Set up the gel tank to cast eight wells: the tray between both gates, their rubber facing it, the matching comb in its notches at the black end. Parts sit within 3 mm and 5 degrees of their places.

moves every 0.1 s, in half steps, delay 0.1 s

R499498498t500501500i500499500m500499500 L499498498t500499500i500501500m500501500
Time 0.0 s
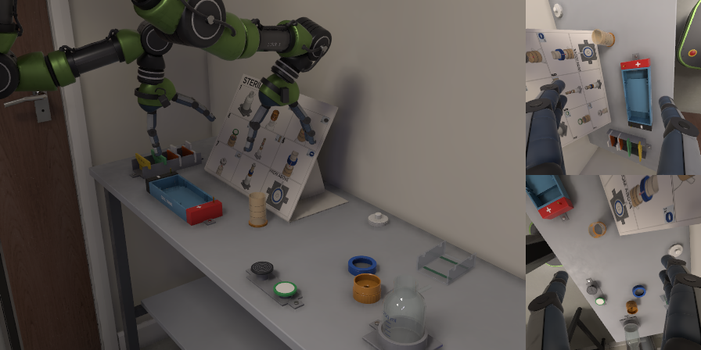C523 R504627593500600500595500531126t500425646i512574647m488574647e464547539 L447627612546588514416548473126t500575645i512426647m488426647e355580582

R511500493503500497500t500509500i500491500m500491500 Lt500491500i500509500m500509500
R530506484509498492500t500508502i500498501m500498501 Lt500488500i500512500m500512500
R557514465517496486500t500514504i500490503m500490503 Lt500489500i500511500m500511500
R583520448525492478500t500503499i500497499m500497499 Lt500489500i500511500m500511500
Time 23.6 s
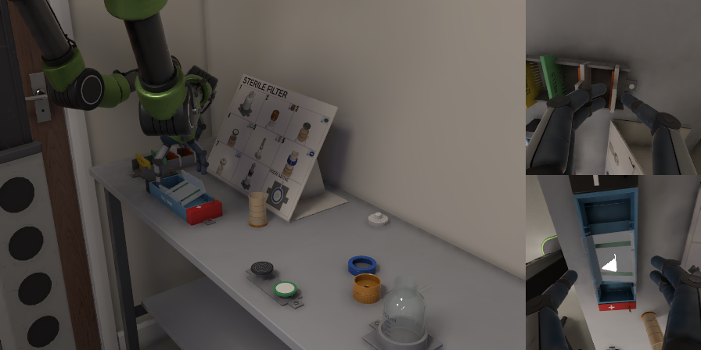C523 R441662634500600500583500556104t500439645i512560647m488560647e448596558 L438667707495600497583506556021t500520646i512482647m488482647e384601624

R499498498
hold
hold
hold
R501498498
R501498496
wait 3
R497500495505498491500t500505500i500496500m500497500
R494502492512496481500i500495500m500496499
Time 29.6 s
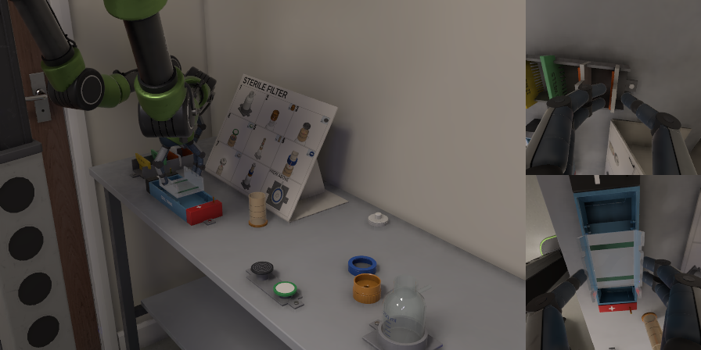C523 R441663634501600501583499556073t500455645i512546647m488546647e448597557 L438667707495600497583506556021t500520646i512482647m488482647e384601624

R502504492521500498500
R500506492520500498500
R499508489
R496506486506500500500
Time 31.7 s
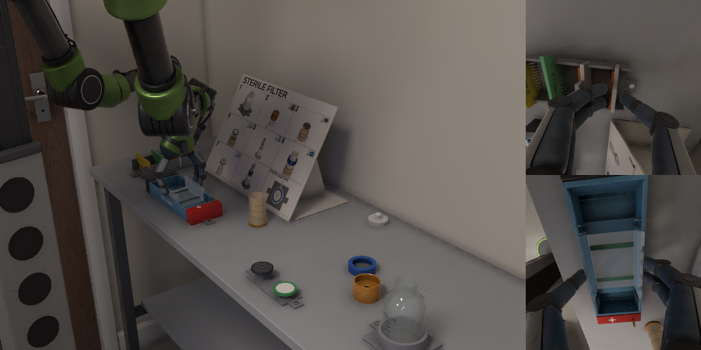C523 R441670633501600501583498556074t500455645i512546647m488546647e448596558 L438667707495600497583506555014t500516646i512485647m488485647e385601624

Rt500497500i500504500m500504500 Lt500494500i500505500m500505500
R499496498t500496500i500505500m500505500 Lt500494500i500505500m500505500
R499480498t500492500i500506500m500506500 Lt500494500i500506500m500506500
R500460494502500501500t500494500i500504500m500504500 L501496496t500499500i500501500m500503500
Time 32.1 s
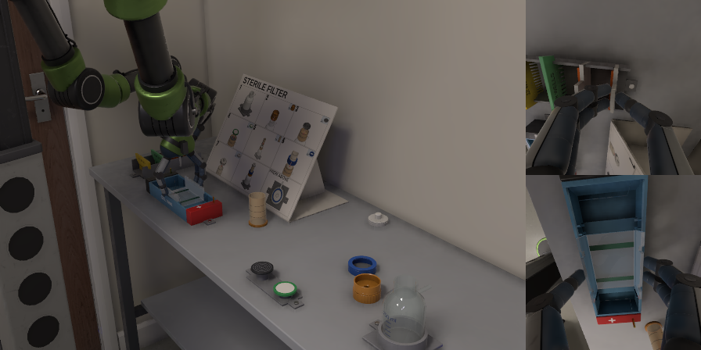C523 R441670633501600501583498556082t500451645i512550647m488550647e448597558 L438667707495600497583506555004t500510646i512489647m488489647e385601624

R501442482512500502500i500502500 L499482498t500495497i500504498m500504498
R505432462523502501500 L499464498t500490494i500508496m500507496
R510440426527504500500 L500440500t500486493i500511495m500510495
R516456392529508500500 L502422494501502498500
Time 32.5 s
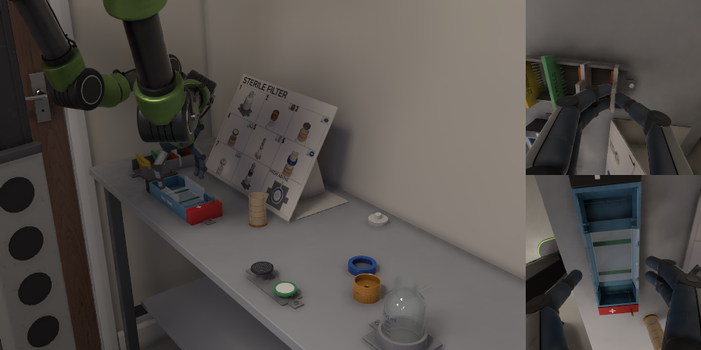C523 R441662631501600508583495555089t500446645i512553647m488553647e447601547 L438665707495600497583507555001t500509645i512490647m488490647e384601623

R524470365525510499500 L505418476500504500500
R528478352523510501500 L508422454500510500500
R530482346519510499500 L513444422500528500500
R530484344515510498500 L516464398500548500500
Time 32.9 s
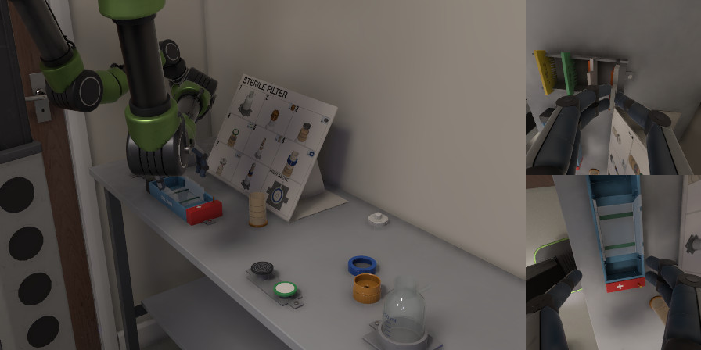C523 R445657612502598521586488550089t500446645i512553647m488553647e445607520 L438653704495600497585506553001t500509645i512490647m488491647e383602620

R527484347515510498500 L516484377500564500500
R522482356513510498500 L516494371500572500500
R517484380511508499500 L515498369498576499500
R513486408509506498500 L514498371498578499500
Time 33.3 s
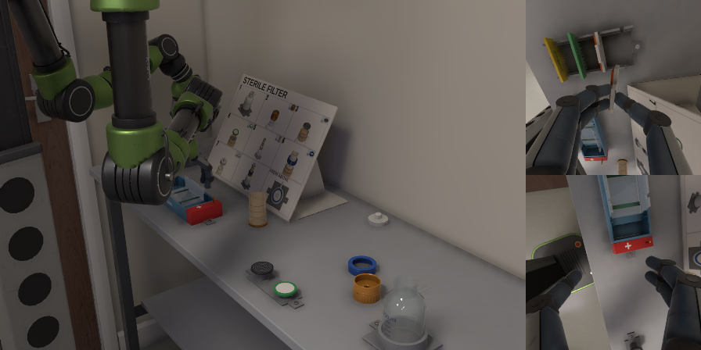C523 R449655592503596528588484545089t500446645i512553647m488553647e441607500 L441650689494600499596506528001t500509645i512490647m488491647e380605612

R507490442 L514498371498580499500
L514498371498580499500
L515498369498580499500
R499500496 L517498369498580499500
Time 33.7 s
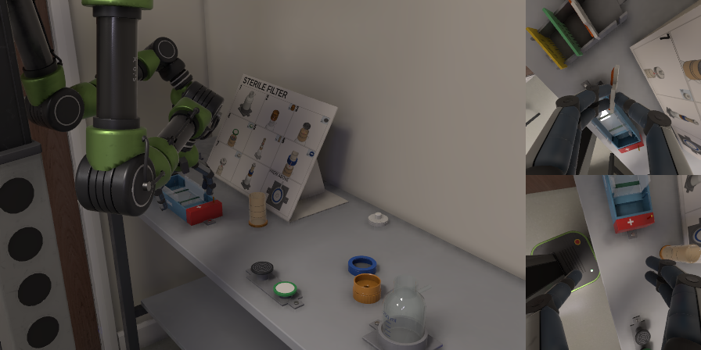C523 R450653580504595532589482542089t500446645i512553647m488553647e435604488 L443650666494600502598506481001t500509645i512490647m488491647e375607602

L515500369498580499500
L514500371500580500500
L514502371500578500500
L513502372498576501500
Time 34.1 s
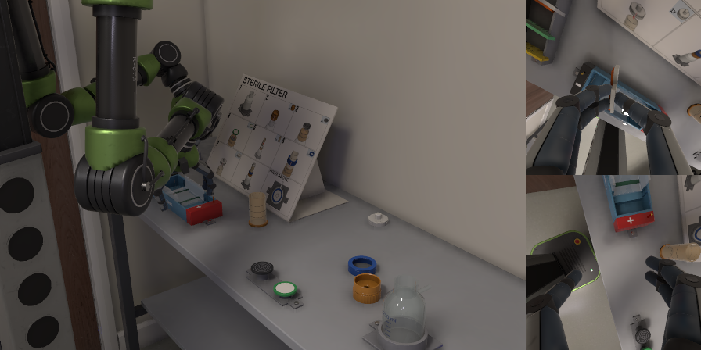C523 R450653580504595532589482542089t500446645i512553647m488553647e435604488 L446650649495600504584506447001t500509645i512490647m488491647e372607597

L512504376498562501500
L512508385498546501500
L509524409498528499500
L505540437
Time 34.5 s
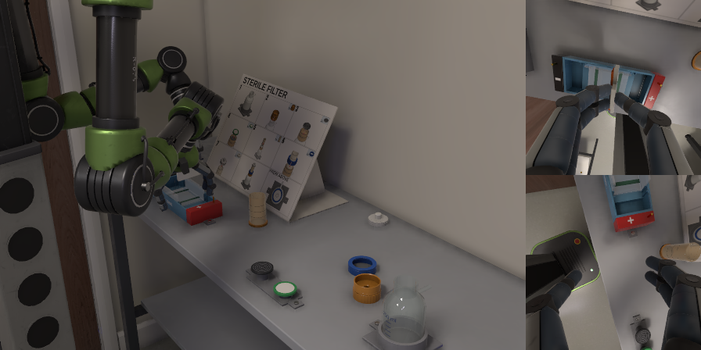C523 R450653580504595532589482542089t500446645i512553647m488553647e435604488 L448651628496600506559507419001t500509645i512490647m488491647e368608593

L500546465
L501540484
L500526494
hold
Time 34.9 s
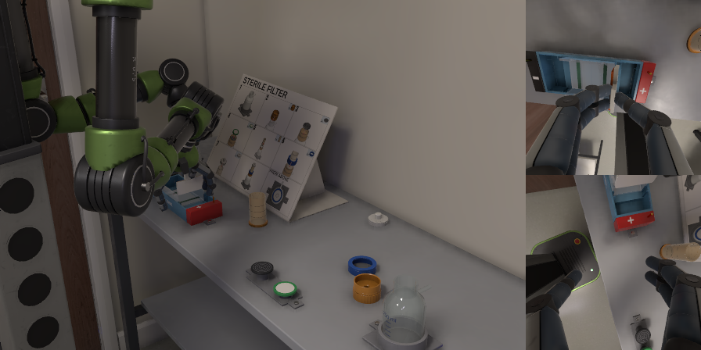C523 R450653580504595532589482542089t500446645i512553647m488553647e435604488 L448657622497600505555506417001t500508645i512490647m488491647e366608592

hold
hold
hold
hold
hold
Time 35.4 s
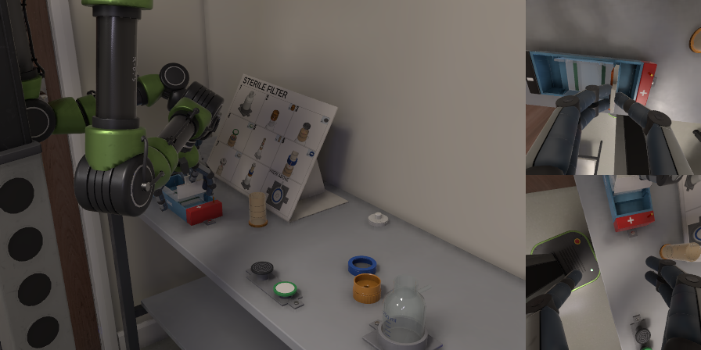C523 R450653580504595532589482542089t500446645i512553647m488553647e435604488 L449658622497600505556506417001t500508645i512490647m488491647e366608592

hold
R498500499 L498500501
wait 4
L499502496509500498500
L500506494516500496500
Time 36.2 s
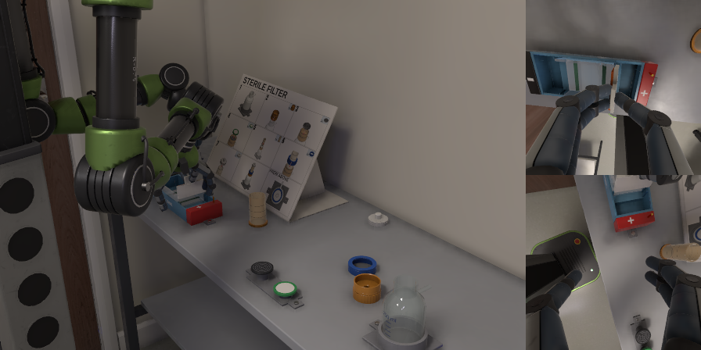C523 R450653580504595532589482542089t500446645i512553647m488553647e435604488 L448659622497600505556506417001t500508645i512490647m488491647e366608592

L498510493516500494500
L495512494
L495510494506500495500t500489495i500511495m500510495
L493508496
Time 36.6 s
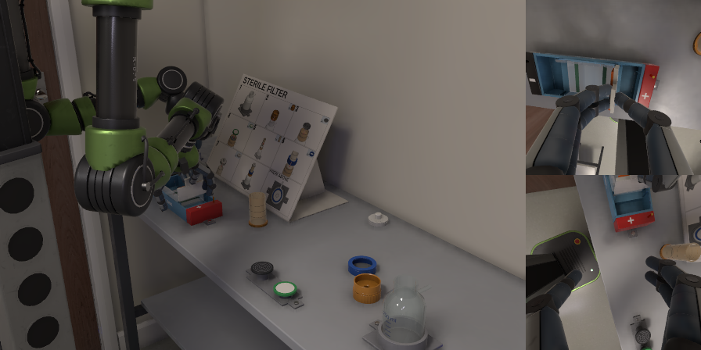C523 R450653580504595532589482542089t500446645i512553647m488553647e435604488 L448660621499599512556511418001t500509645i512490647m488491647e362608590

L495510496500500500500
L498512499499500502500
L502516501496500505500
L505520504495500509500
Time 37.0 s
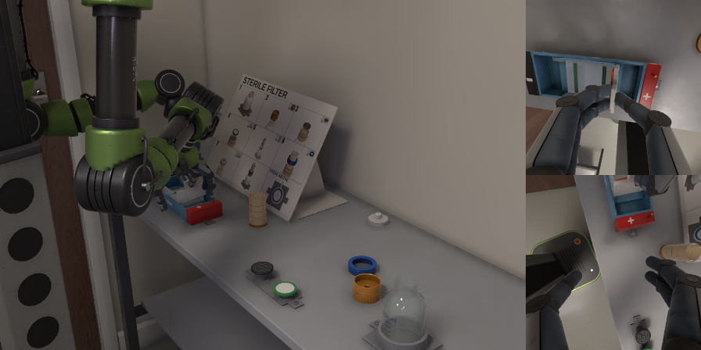C523 R450653580504595532589482542089t500446645i512553647m488553647e435604488 L448662621499599513556511418001t500509645i512491646m488491646e362608590

L505522506495500509500
L503520505496500507500
L501514502
hold
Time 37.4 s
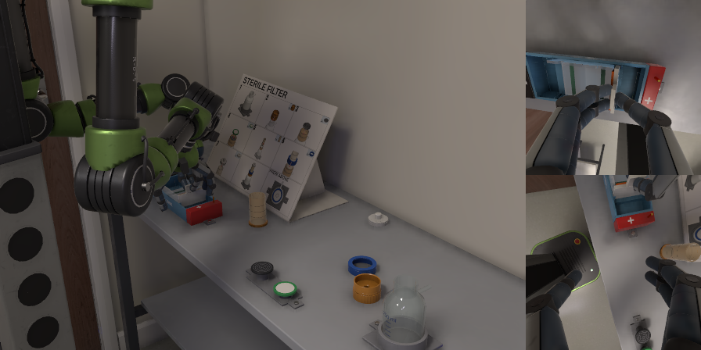C523 R450653580504595532589482542089t500446645i512553647m488553647e435604488 L449665622495599510555511417001t500509645i512491646m488491646e365608591

hold
hold
Lt500491496i500508496m500507497
L498500499t500497499i500503499m500503499
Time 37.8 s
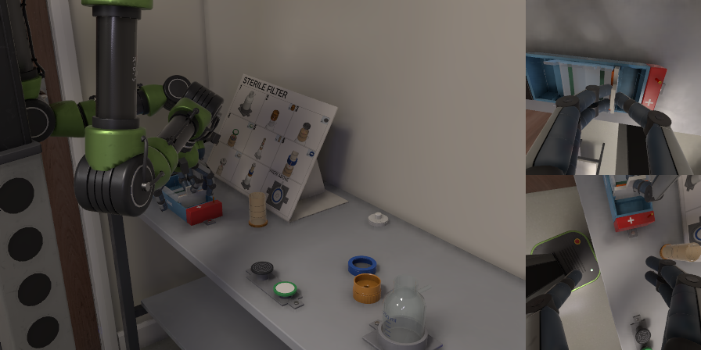C523 R450653580504595532589482542089t500446645i512553647m488553647e435604488 L449666622494599510555511417002t500509645i512490647m488490646e366608592

L498498499t500501500i500499500m500499500
Lt500502500i500498500m500498500
Lt500503500i500497500m500497500
L500496500t500504500i500496500m500496500
L498480499t500510500i500493500m500493500
L497462503t500508500
L489450522500494500500t500505500
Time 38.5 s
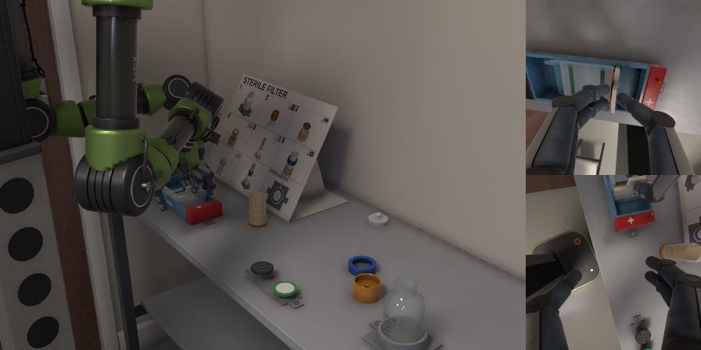C523 R450653580504595532589482542089t500446645i512553647m488553647e435604488 L449665622494599510555511417011t500514645i512486647m488486646e366608592

L480450544500484500500
L467462574498462499500
L455478595498442499500
L447490612498428499500
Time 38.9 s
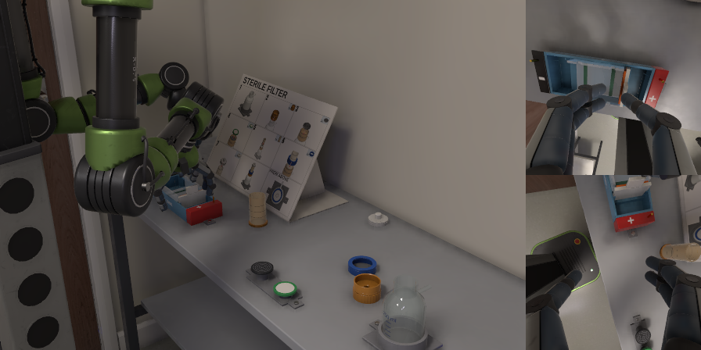C523 R450653580504595532589482542089t500446645i512553647m488553647e435604488 L447658627494599509561511421020t500519645i512482647m488482646e366608592

L445496619500420500500
L444496623501418498500
L443494625501416498500
L442496624501416498500
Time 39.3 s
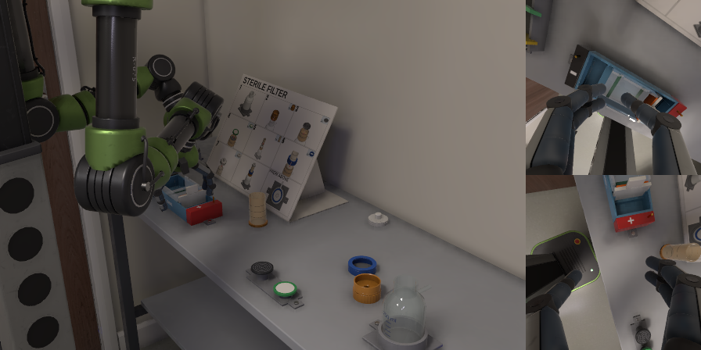C523 R450653580504595532589482542089t500446645i512553647m488553647e435604488 L438657647492600504589509456021t500519645i512482647m488482646e367608592

L442496624501416498500
L442500622502416499500
L442500622502416499500
L444500623502416499500
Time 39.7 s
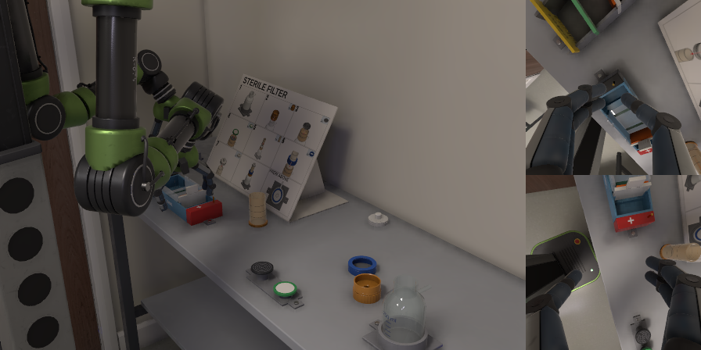C523 R450653580504595532589482542089t500446645i512553647m488553647e435604488 L430656664492600500599508494021t500519645i512482647m488482646e369608594

L445502621502416499500
L449508614502424499500
L453520601502434499500
L465544573504454499500
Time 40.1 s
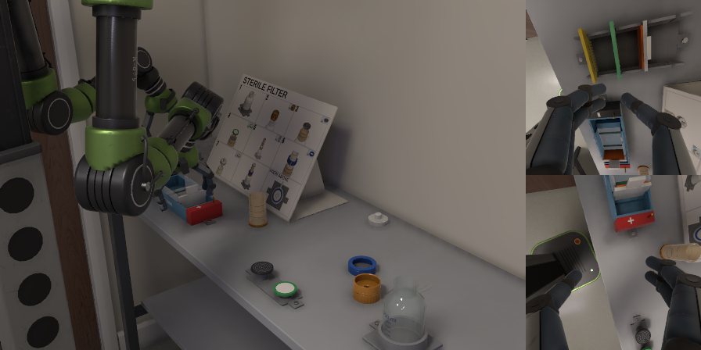C523 R450653580504595532589482542089t500446645i512553647m488553647e435604488 L422657683494600496593507537021t500519645i512482647m488482646e371607601

L477566547504472501500
L487572521
L495560509
L498538501
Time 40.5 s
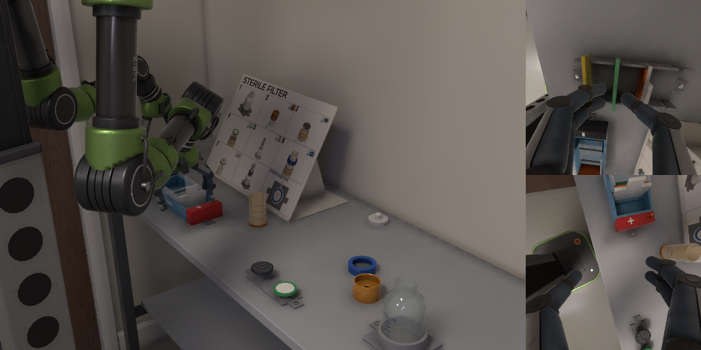C523 R450653580504595532589482542089t500446645i512553647m488553647e435604488 L417665693494600496583507555021t500519645i512482647m488482646e373607605

hold
hold
hold
hold
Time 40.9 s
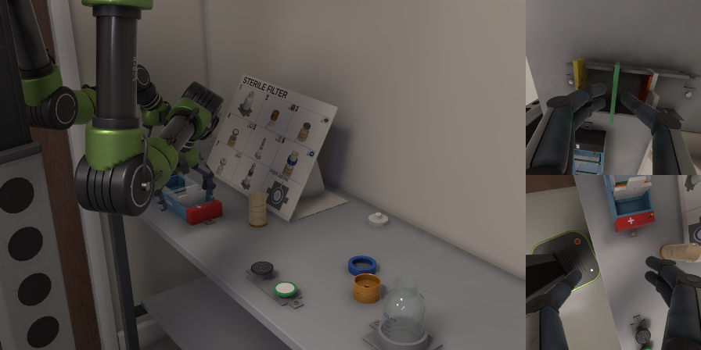C523 R450653580504595532589482542089t500446645i512553647m488553647e435604488 L417670693494600497583507556021t500519645i512482647m488482646e373607606

L501500498501500498500t500496500i500504500m500504500
L501502496i500505500
L501502496499500498500t500495500i500505500m500504500
Lt500495500i500505500m500505500
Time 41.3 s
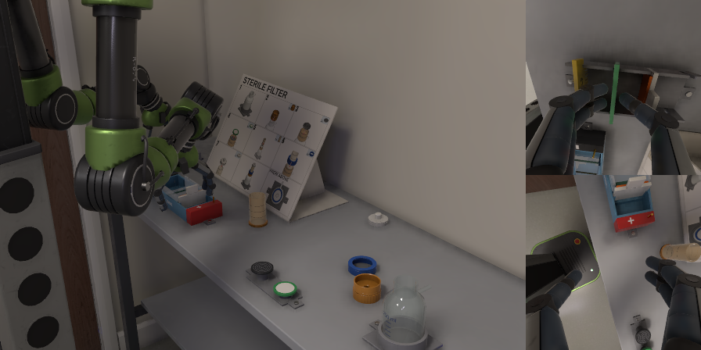C523 R450653580504595532589482542089t500446645i512553647m488553647e435604488 L417671693495600497583506556013t500516645i512485647m488485646e373607605

Lt500495500i500505500m500505500
Lt500495500i500505500
Lt500495500i500505500m500505500
L500494500t500495500i500505500m500505500
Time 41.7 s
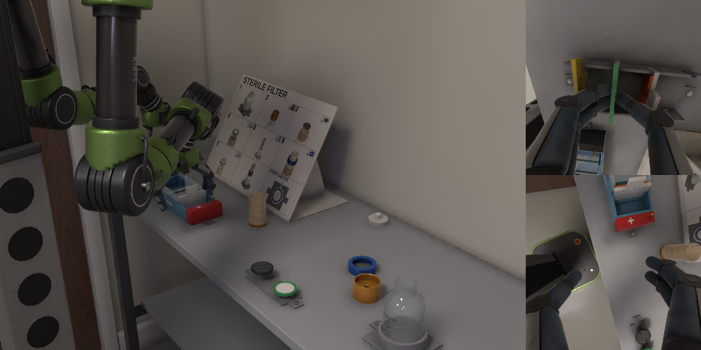C523 R450653580504595532589482542089t500446645i512553647m488553647e435604488 L417671693495600496583506555004t500511645i512490647m488489646e373607605

L500480500t500501500i500501500m500505500
L501462498t500495498i500504498m500503499
L501436498t500490495i500508496m500506497
L502420492500502500500t500485493i500510495m500508495
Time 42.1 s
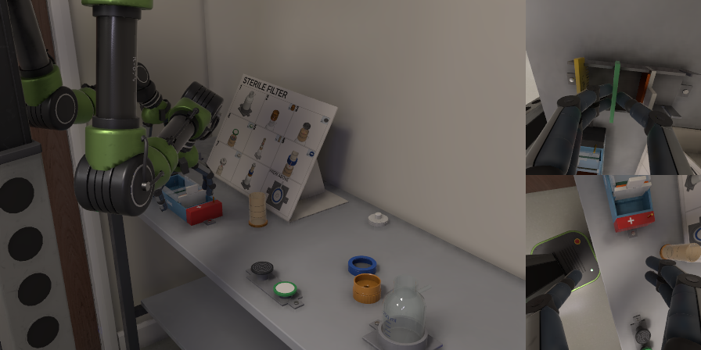C523 R450653580504595532589482542089t500446645i512553647m488553647e435604488 L417666693495600496583506555002t500510646i512491647m488491647e373607605

L506414481500510500500
L511424464500522500500i500510496m500510496
L519446445500540500500m500510496
L523468430500558500500
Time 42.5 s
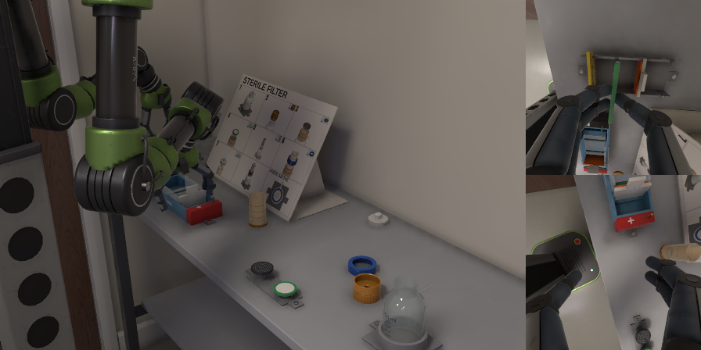C523 R450653580504595532589482542089t500446645i512553647m488553647e435604488 L419654689495600497588506548001t500509645i512491647m488491646e372607603

L526484420500572500500
L529492417500578500500
L529496417500580500500
L531496419498582499500
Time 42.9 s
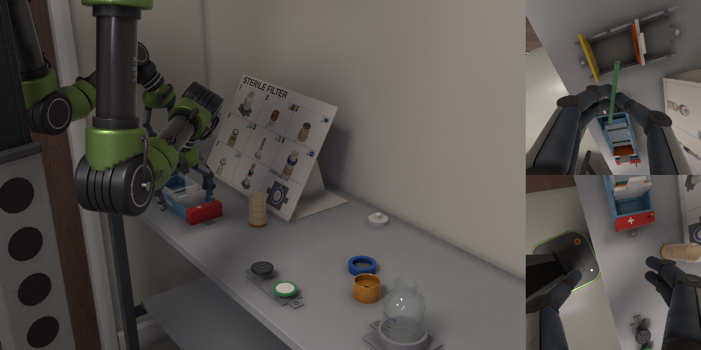C523 R450653580504595532589482542089t500446645i512553647m488553647e435604488 L423653678494600500599506516001t500509645i512491647m488491646e371607600

L529498417498582499500
L530498415498582499500
L528496414498582499500
L528496414498582499500
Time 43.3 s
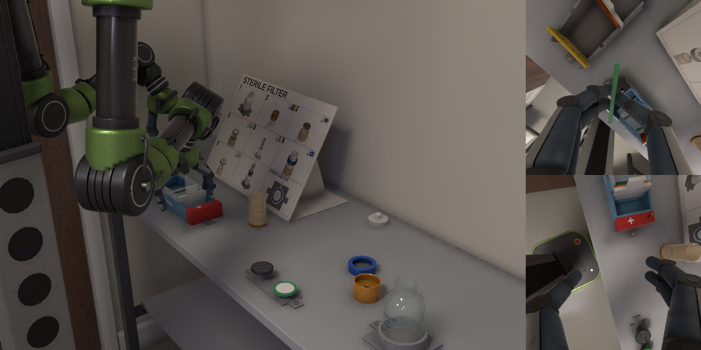C523 R450653580504595532589482542089t500446645i512553647m488553647e435604488 L428652664494600502594506467001t500509645i512491647m488491646e370608596

L526498414498582499500
L525498411498582499500
L527500412498576499500
L527504412498566499500
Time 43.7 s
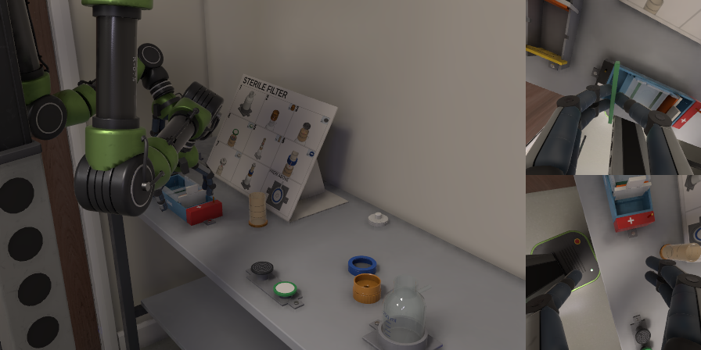C523 R450653580504595532589482542089t500446645i512553647m488553647e435604488 L432652653495600504575506434001t500509645i512491647m488491646e369608595

L527516425498546499500
L521528437
L515534458500512500500
L507532477
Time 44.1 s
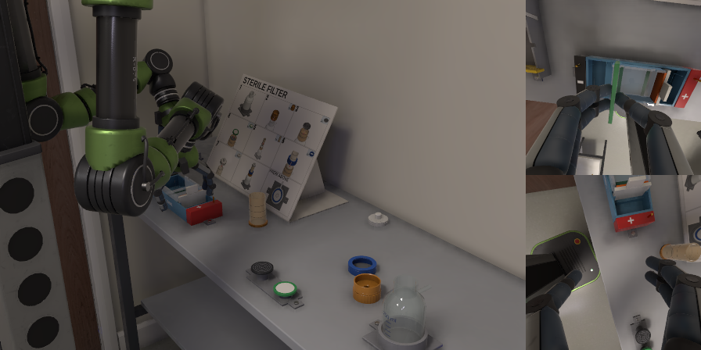C523 R450653580504595532589482542089t500446645i512553647m488553647e435604488 L436655641496600505556506418001t500509645i512491647m488491646e368608593

L503522490
hold
hold
hold
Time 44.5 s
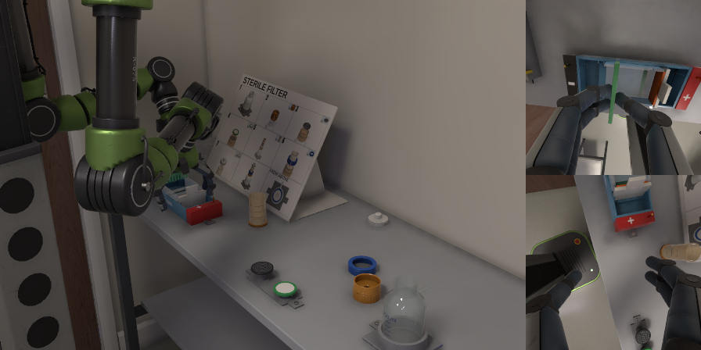C523 R450653580504595532589482542089t500446645i512553647m488553647e435604488 L437659640496600505555506417001t500509645i512491647m488491646e367608592

hold
L496504499502498501500
L494510498501496502500
L494524498
L496534499
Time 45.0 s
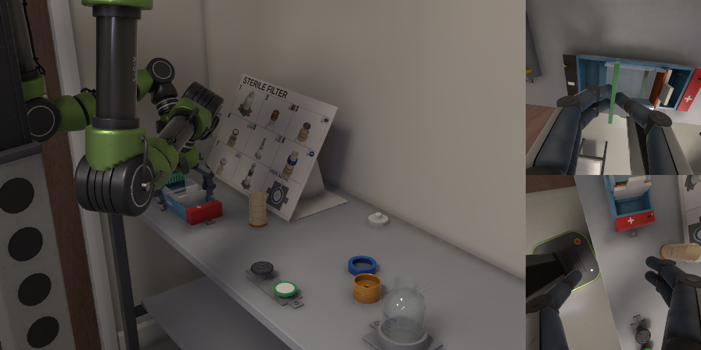C523 R450653580504595532589482542089t500446645i512553647m488553647e435604488 L436660640496600506556507418001t500509645i512491647m488491646e366608592

L498534499502498501500
L500528500
L501522498
L501518498
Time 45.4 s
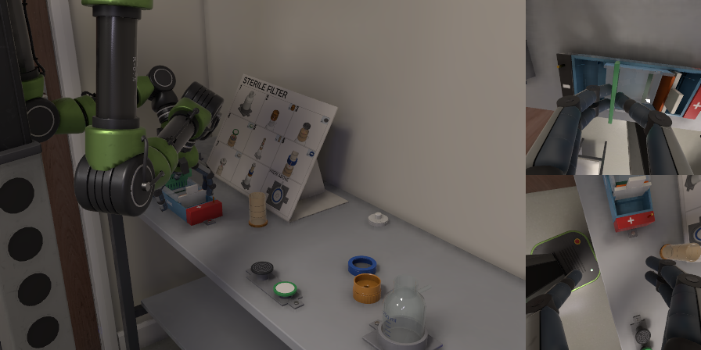C523 R450653580504595532589482542089t500446645i512553647m488553647e435604488 L436665640495600506557508418001t500509645i512491647m488491646e366608591

L499514498
L499512498
hold
hold
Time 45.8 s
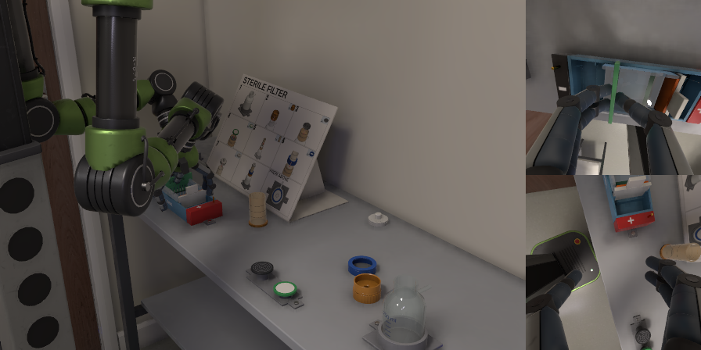C523 R450653580504595532589482542089t500446645i512553647m488553647e435604488 L436667640495600506557508418001t500509645i512491647m488491646e366608591

hold
L498500499t500491497i500508497m500508497
Lt500497499i500503499m500503499
Lt500501500i500499500m500499500
Lt500502500i500498500m500498500
L499500498t500503500i500497500m500497500
L499496498t500504500i500496500m500496500
L501480498t500509500i500492500m500492500
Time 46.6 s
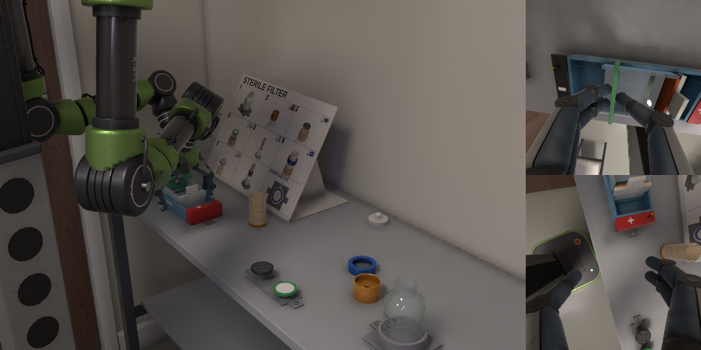C523 R450653580504595532589482542089t500446645i512553647m488553647e435604488 L436667640495600506557508418006t500512645i512489647m488488647e366608591

L499460502t500507500m500494500
L498444514500492500500
L495438532500480500500m500498500
L491452556500460500500
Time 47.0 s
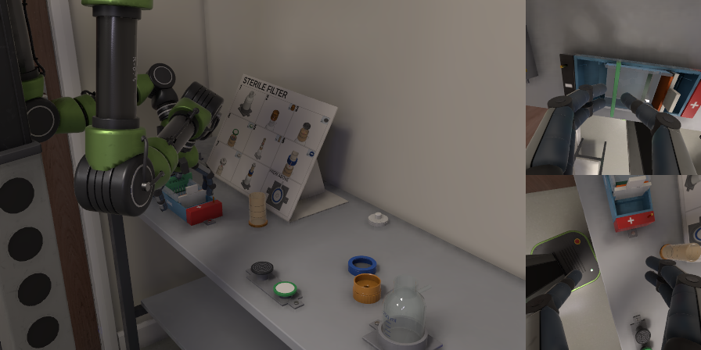C523 R450653580504595532589482542089t500446645i512553647m488553647e435604488 L436661640495600506559508419020t500519645i512482647m488482647e366608591

L488470576498444499500
L485486592500430500500
L483494597500422500500
L484498602500420500500
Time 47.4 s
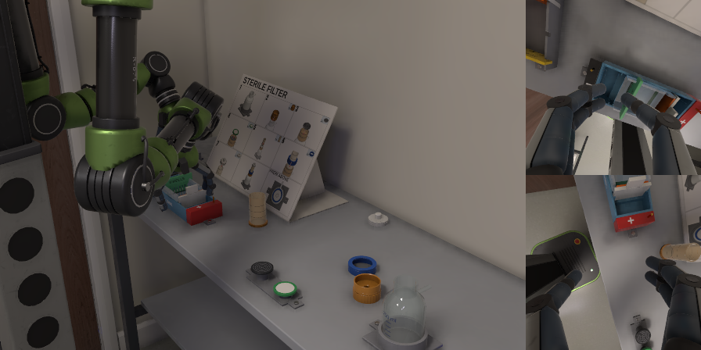C523 R450653580504595532589482542089t500446645i512553647m488553647e435604488 L434657654493600504582508444021t500519645i512481647m488482647e369608595

L484498602501418498500
L483498604502418499500
L483498606502418499500
L485498606502418499500
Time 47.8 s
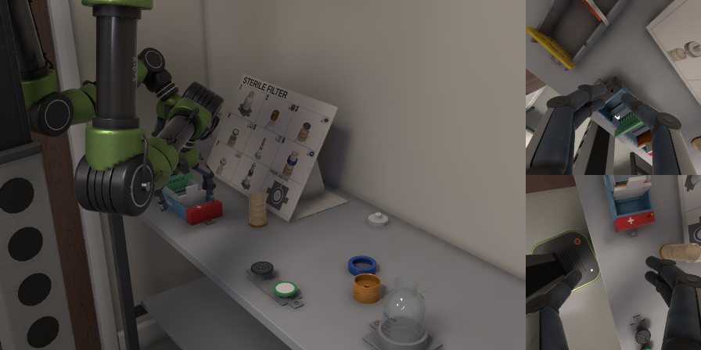C523 R450653580504595532589482542089t500446645i512553647m488553647e435604488 L432657668493600500598507479021t500519645i512481647m488482647e372607599

L485498606502418499500
L483498606502418499500
L483498604502418499500
L484500600502426501500
